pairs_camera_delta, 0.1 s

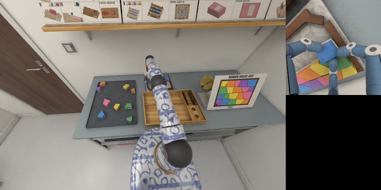R 64 -129 974, 3 63 78, -49 -67 56, 28, tips 0 -31 133, 12 7 130, -18 10 131. Base. Camera 744, 0 -61 -79

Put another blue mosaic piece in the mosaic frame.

position x=+0 y=+2 z=+3 grip=-15 thumb thumb_x=+0 thumb_y=+5 thumb_z=-2 index index_x=-1 index_y=-1 index_z=+0 middle middle_x=+4 middle_y=-7 middle_z=-4 | base forward=+0 left=+0 turn_left=+0.0
